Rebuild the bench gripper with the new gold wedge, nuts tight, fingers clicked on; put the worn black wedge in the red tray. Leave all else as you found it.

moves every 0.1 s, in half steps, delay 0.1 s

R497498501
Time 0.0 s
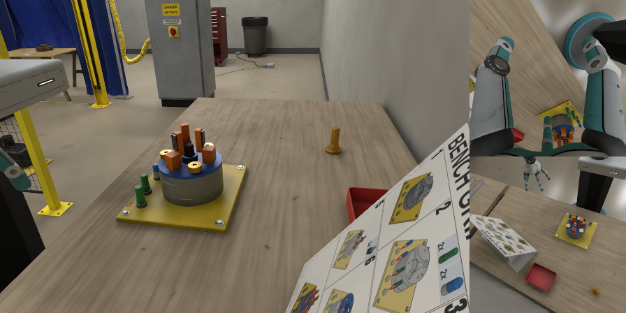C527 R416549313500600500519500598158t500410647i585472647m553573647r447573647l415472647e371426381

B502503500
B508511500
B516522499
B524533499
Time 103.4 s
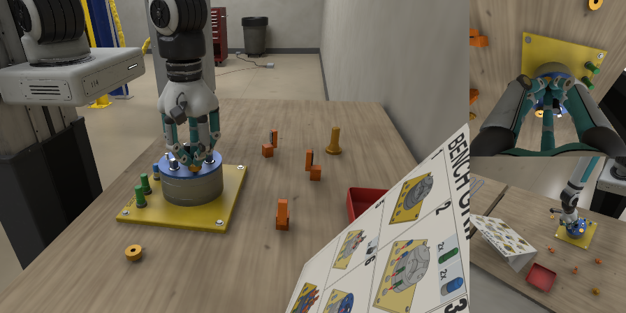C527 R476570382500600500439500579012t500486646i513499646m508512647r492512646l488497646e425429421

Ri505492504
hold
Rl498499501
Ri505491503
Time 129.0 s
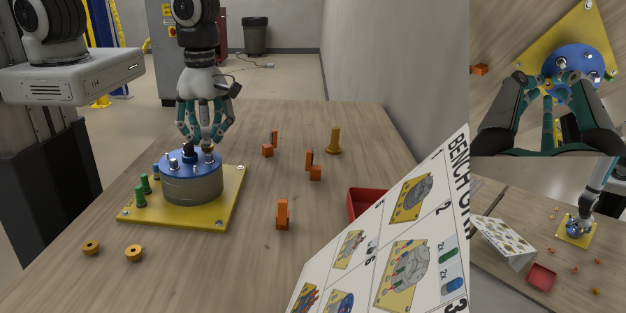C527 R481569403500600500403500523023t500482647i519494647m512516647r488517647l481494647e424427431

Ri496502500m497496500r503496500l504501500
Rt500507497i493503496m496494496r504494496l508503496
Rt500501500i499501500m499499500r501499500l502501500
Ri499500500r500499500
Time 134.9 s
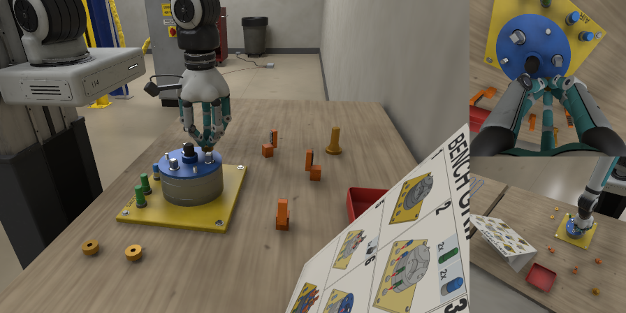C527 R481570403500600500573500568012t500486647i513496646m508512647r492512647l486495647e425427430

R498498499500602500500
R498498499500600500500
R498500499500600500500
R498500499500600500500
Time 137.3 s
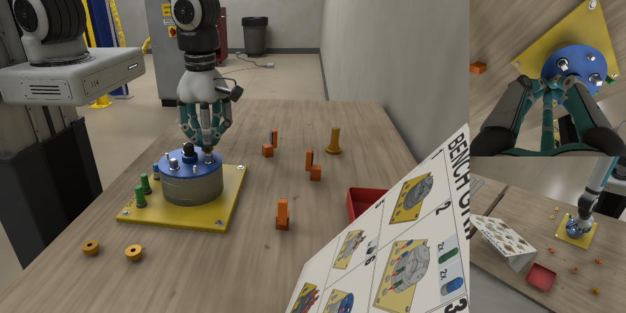C527 R481571403500600500400500506012t500486647i513496646m508512647r491511646l487495646e426427430

R498508499498398499500i500499501
R498508499500396500500l499502501
R499508497500396500500
R497508497500396500500
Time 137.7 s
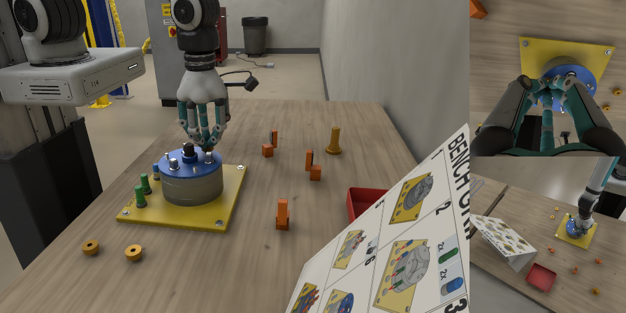C527 R481571403500600500418500442012t500486647i513497646m508512647r491511646l487495646e426427430

R496508499500396500500r501501501
R498508499500398500500i501498501
R499508497500398500500l498502501
R499510497500396500500l498503501
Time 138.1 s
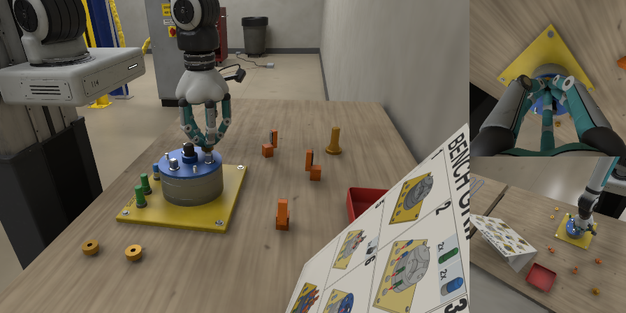C527 R481571403500600500482500402012t500486647i513496646m508512647r492511646l487495646e425427430

R498510499500396500500
R498510499500396500500r501502501
R498510499500396500500
R498510499500396500500r500502501l497503501
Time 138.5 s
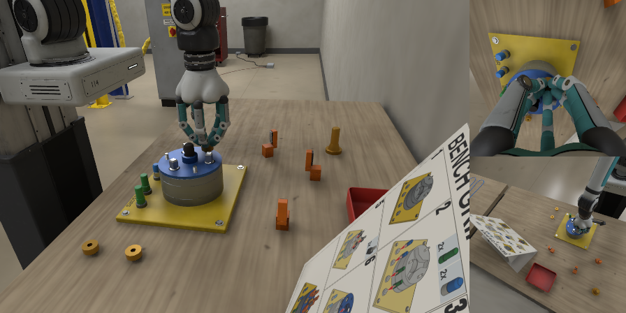C527 R481571403500600500557500418012t500486647i513496646m508512647r492511646l488495646e426427430

R498510499500396500500i501498501
R498510499500396500500r500503501
R498510499500396500500l497503501
R498510499500398500500l497503501
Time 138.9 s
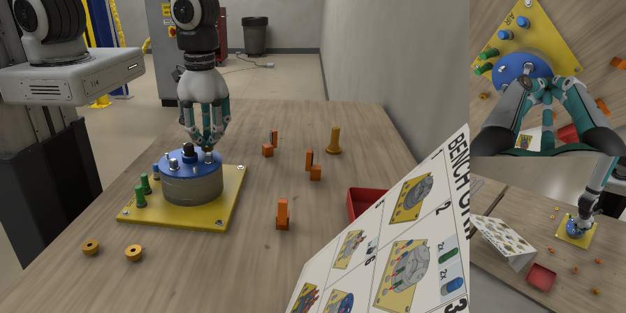C527 R481571403500600500600500491012t500486647i513496646m508512647r492511646l487495646e425427430

R498508499500398500500
R498508499499396502500i502498501l496503501
R498508499499396502500
R498508499500396500500m500499500
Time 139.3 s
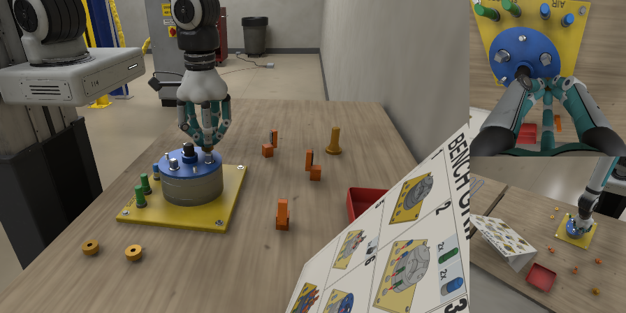C527 R481571403500600500583500556012t500486647i513496646m508512647r492511646l487497646e425427430

R498508499500396500500
R496508499500396500500i502498502r499503502
R496508499500396500500
R498508499500396500500l497500502
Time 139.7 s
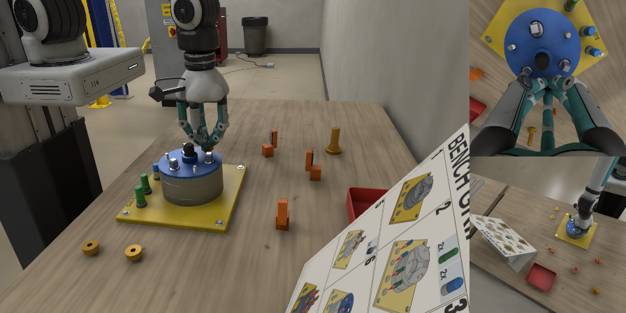C527 R481571403500600500520500598012t500486647i513496646m509512647r492511646l486498646e425427430

R498508499500398500500i502497502m500499499
R496508499500398500500l501498500
R496508499500396500500l503498499
R498508499500412500500
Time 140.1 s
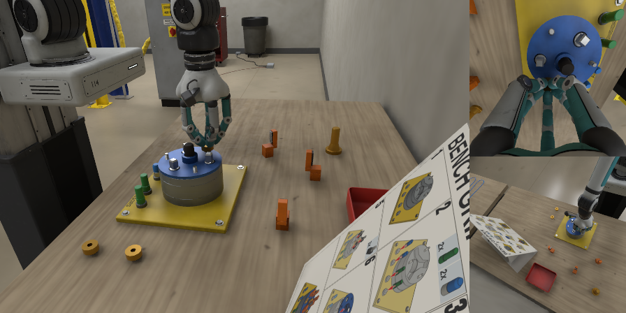C527 R481571403500600500437500578012t500486647i513496646m508511646r492511647l485496647e425427430

R498510499500452500500i503497502r499504502
hold
hold
R498502499i503496502
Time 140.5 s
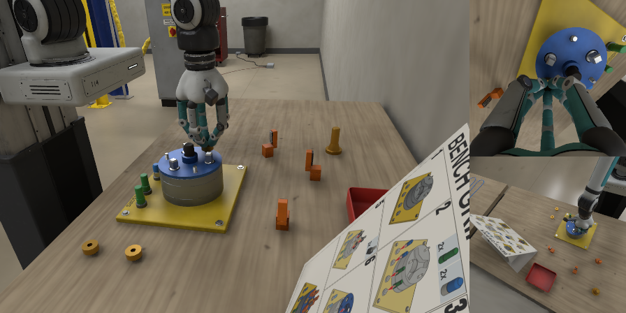C527 R481571403500600500423500564012t500486647i513496646m509511646r492511646l486495647e425427430

R498496499500504500500
R496496499500540500500i503497502
R496498499500580500500i501500500r499501500
R498498499500598500500i499502499r500498499
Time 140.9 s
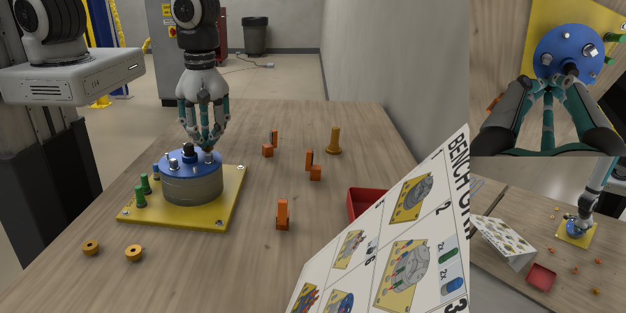C527 R481570403500600500439500579014t500486647i515493648m509511646r491514648l486495647e425427430

R498498499500602500500i498503498
R498498499500600500500r501498499
R498498499500600500500
R498498499500602500500
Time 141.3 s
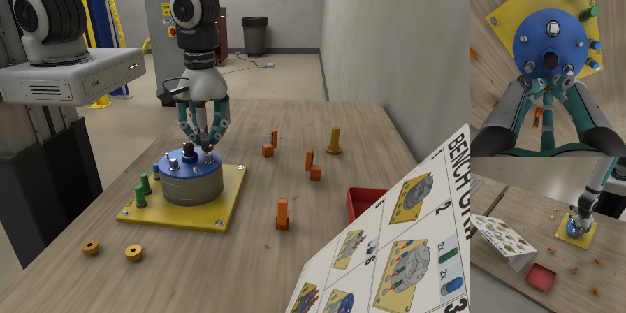C527 R481570403500600500521500598012t500486647i514496646m509511646r491512647l486495647e425427430

R498500499500602500500
R498500499500600500500
R498498499500600500500
R497498501500600500500
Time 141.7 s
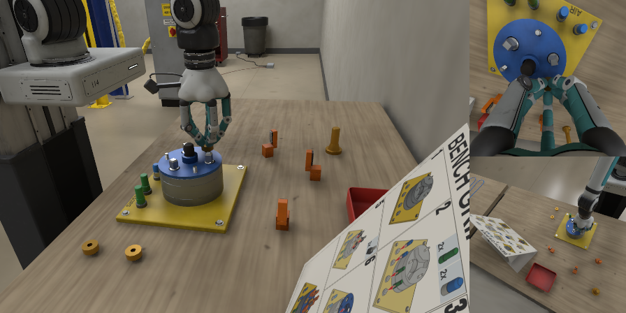C527 R481570403500600500578500562012t500486647i513496646m509511646r492512647l486495647e425427430

R497500501500600500500
R498500499500602500500
R498498499500602500500
R498498499500600500500
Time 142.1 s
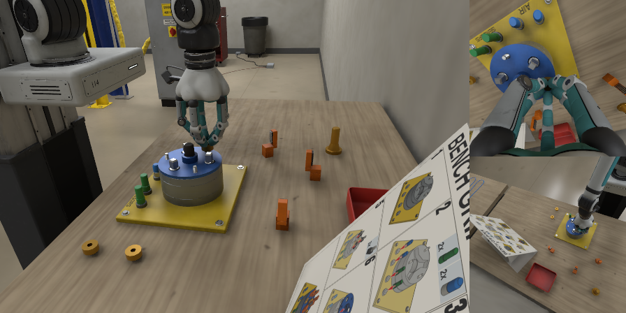C527 R481570403500600500598500479012t500486647i513496646m509511646r492512647l486495647e425427430

R498498499501600498500
R498500499501600498500
R498500499500602500500
R498498499500602500500
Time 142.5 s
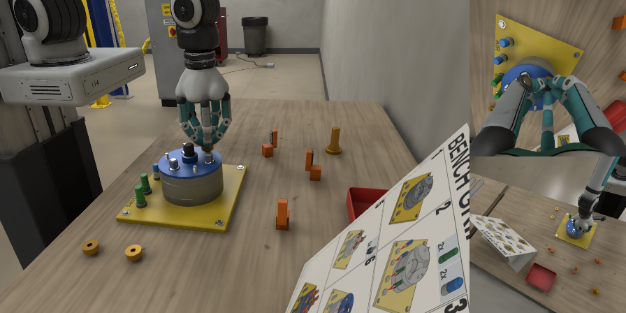C527 R481570403500600500563500422012t500486647i513496646m509511646r492512647l486495647e425427430

R498498499500600500500
R496498499500600500500
R498500499501600498500
R498500499501600498500
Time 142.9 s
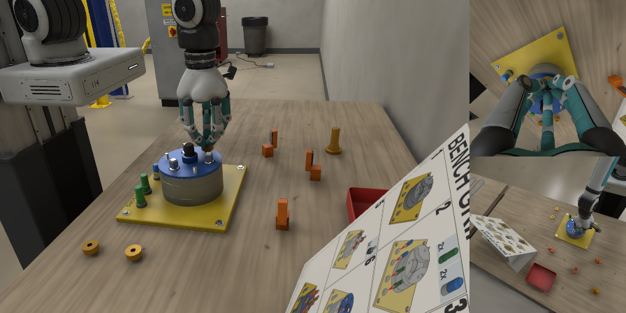C527 R481570403500600500490500400012t500486647i513496646m509511646r492512647l486495647e425427430

R498498499500602500500
R498498499500602500500
R497498501500600500500
R496498500500600500500
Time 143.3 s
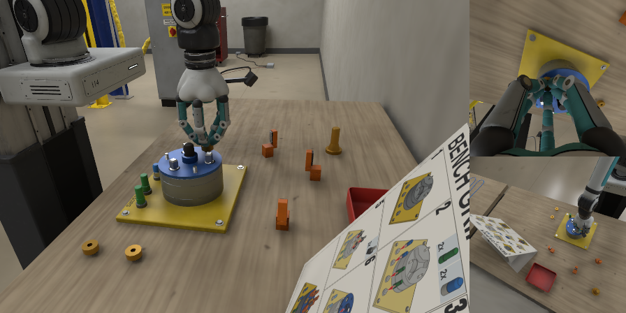C527 R481570403500600500417500444012t500486647i513496646m509511646r492512647l486495647e425427430

R498498499500600500500
R498500499500600500500
R498502499500592500500
R498506499500554500500
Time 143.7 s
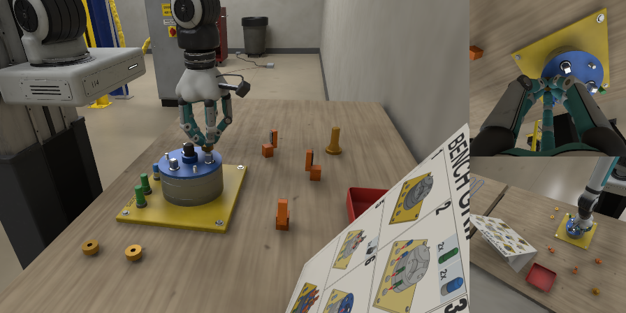C527 R481570403500600500400500507012t500486647i513496646m509511646r492512647l486495647e425427430

R498510499500506500500
R496510499500454500500
R496508499500416500500
R496508499500400500500m500500501
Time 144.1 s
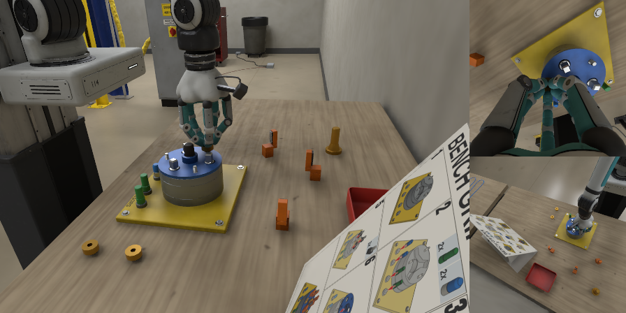C527 R481571403500600500401500490012t500486647i514497646m508511646r491512647l487495646e426427430

R496508499500396500500i500499501
R496508499500396500500i500498501
R498508499500396500500m501501501
R498508499500396500500
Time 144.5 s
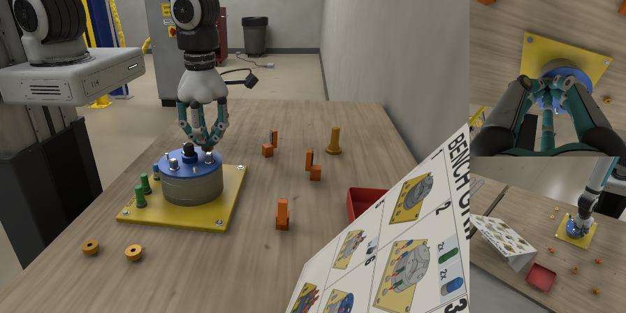C527 R481571403500600500429501429012t500486647i513497646m507511646r491512647l487495646e425427430

R496508499500396500500l499502501
R496508499500396500500
R498508499500396500500i500498501m502502501
R498508499500396500500
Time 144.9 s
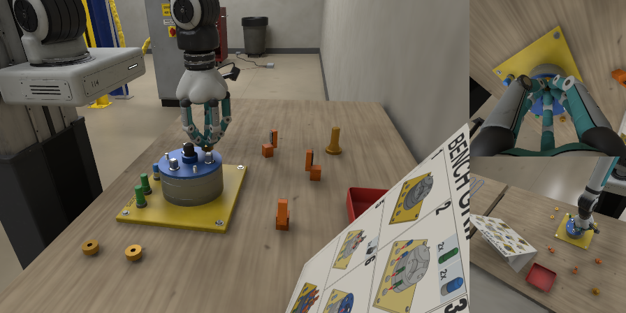C527 R481570403500600500500500400012t500486647i513496646m508511646r492512647l487495646e425427430

R498508499500396500500
R498508499500396500500i500497501
R499510497500396500500l498502501
R499510497498396499500
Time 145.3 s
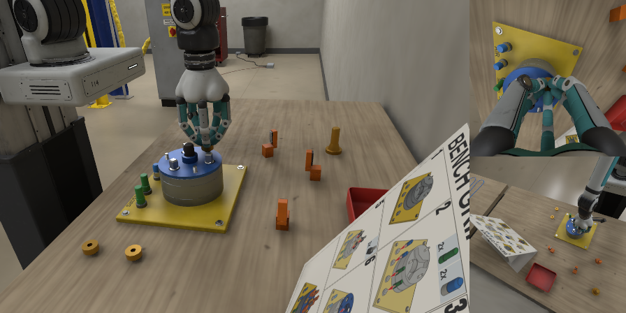C527 R481570403500600500570500429012t500486647i513496647m508511647r492512647l487495647e425427430

R496510499498396499500l498503501
R496510499499396502500
R499510497499396502500i501498501m499500500
R499508497500396500500
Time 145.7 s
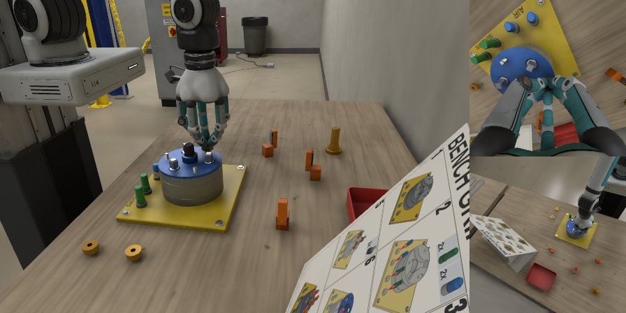C527 R481570403500600500600500508013t500486647i513496647m509512647r492512647l487496647e425427430

R499508497500396500500
R498508499500396500500l497502501
R498508499500396500500i501497501m499499499
R498508499500398500500
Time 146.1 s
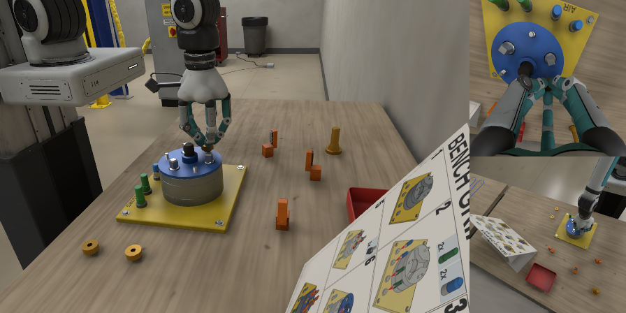C527 R481570403500600500565500576013t500486647i513496647m509512647r492512647l487496646e425427430

R498508499500396500500
R498508499500396500500i502496501m499498499l497502501
R498508499500396500500r500499499
R498508499500396500500
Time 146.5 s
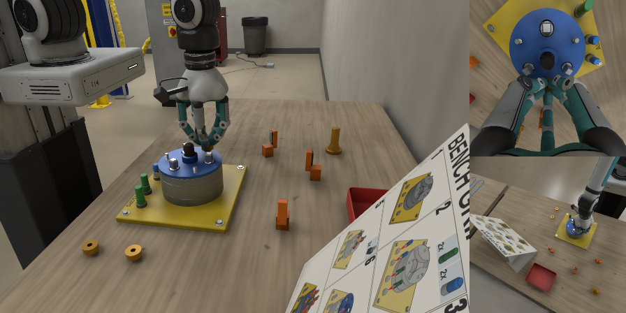C527 R481570403500600500503500600013t500486647i513496646m509512647r492512647l487496646e425427430

R498508499500396500500l496502501
R498508499500396500500
R498508499500410500500m499497499
R498508499502448501500r501498500l497501502
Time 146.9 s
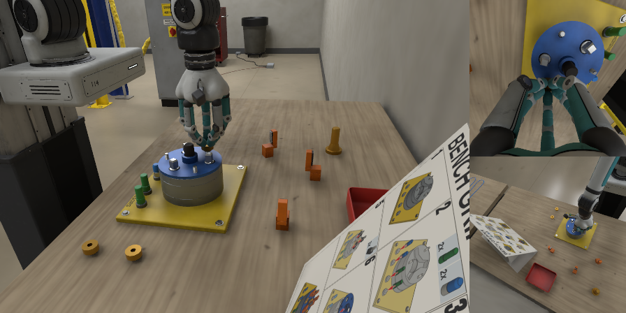C527 R481570403500600500432501574013t500486647i513496646m509512647r491512647l487496646e425427430

Rl497501502
R498508499500496500500
Rm498497498
Ri503496502
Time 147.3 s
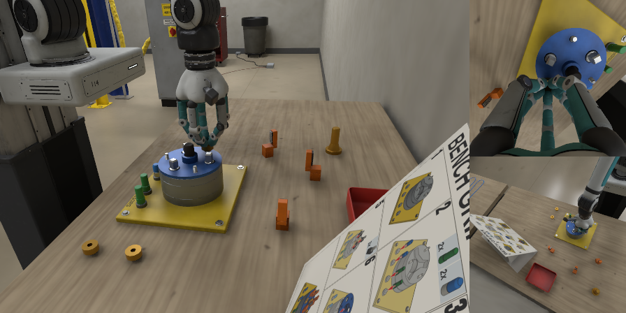C527 R481570403500600500423500564013t500486647i513496646m509512647r492512647l487496646e425427430

R498506499
R498500499r501498499l496500503
R498494499500512500500i503497503m498496498
R498494499500550500500i502499502
R498498499500584500500i499502499m499499499r501499499l499500500
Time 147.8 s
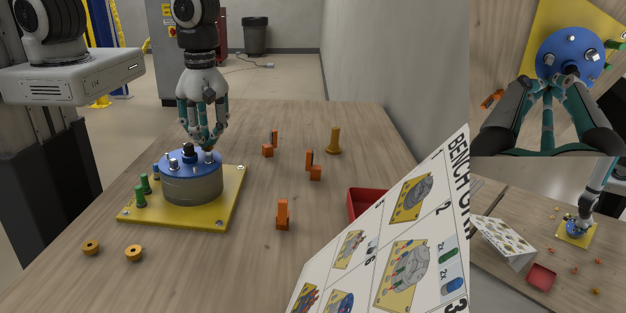C527 R481570403500600500435500576010t500486647i516492649m508509646r492510647l484496648e425427430

R498498499500598500500i498503498m500502501r500501500l502500499
R498498499500600500500m501502501l503499498
R498498499500602500500m501502501
R498500499500602500500
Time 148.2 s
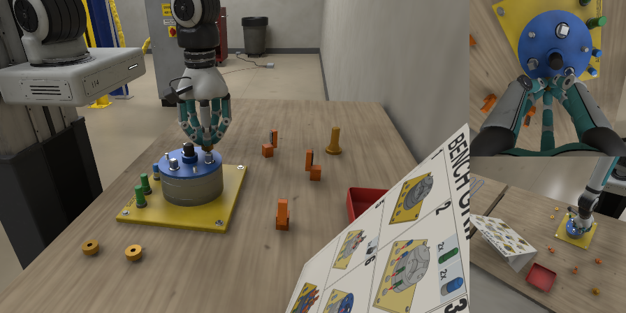C527 R481570403500600500496500600011t500486647i514495647m508510646r492511646l486496647e425427430

R498500499500600500500
R498498499500600500500
R498498499500600500500
R498500499500600500500
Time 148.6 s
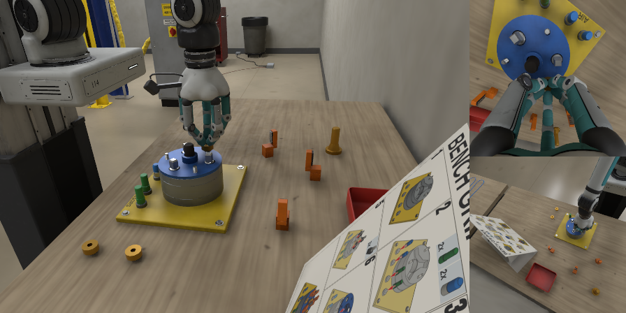C527 R481570403500600500574500567011t500486647i514495647m508511646r492511647l487495647e425427430

R498500499500602500500
R498498499500602500500
R497498501501600498500
R498498499501600498500
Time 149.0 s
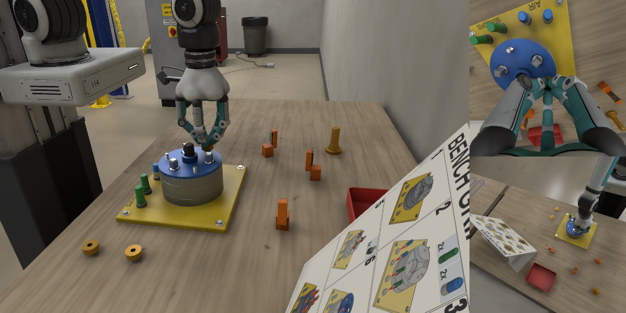C527 R481570403500600500600500495011t500486647i514495647m508511646r492511647l487495647e425427430

R496500499500602500500
R498500499500602500500
R498498499500600500500
R498498499500600500500
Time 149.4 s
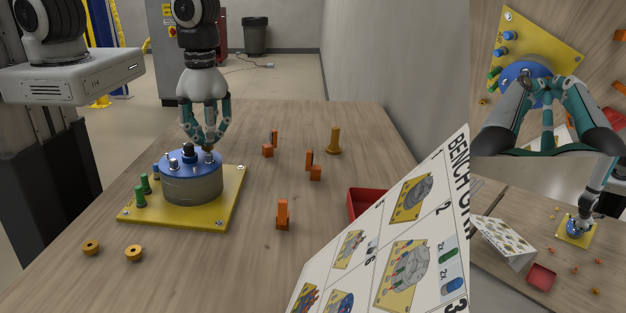C527 R481570403500600500567500426011t500486647i514495647m508511646r492511647l487495647e425427430

R498498499500600500500
R497500501500600500500
R498500499500602500500
R498498499501602498500
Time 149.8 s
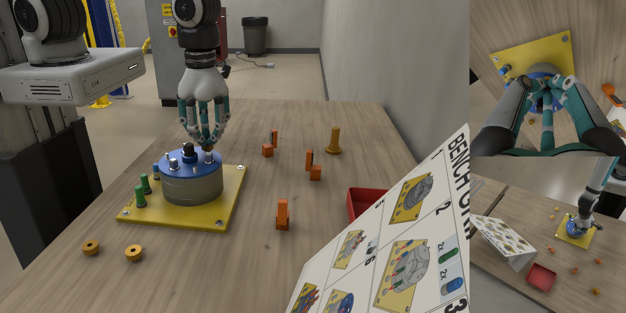C527 R481570403499600500496500400011t500486647i514495647m508511646r492511647l487495647e425427430

R498498499501600498500
R496498499500600500500
R496498499500600500500
R498498499500600500500
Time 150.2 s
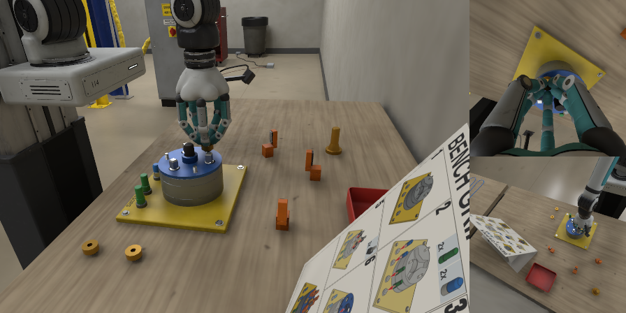C527 R481570403500600500434500425011t500486647i514495647m508511646r492511647l487495647e425427430

R497500501500602500500
R497500501500602500500
R498498499500600500500
R498500499500584500500
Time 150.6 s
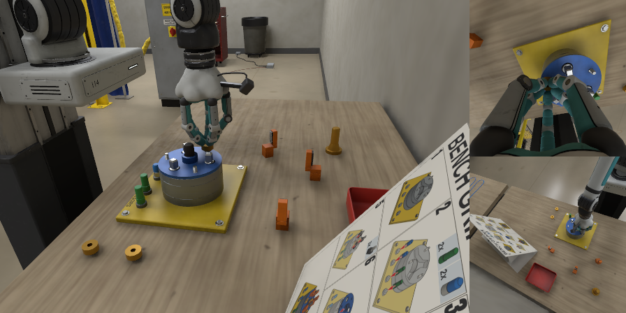C527 R481570403500600500400500493011t500486647i514495647m508511646r492511647l487495647e425427430

R498508499500544500500
R498512499500496500500
R498508499500446500500
R498508499500410500500
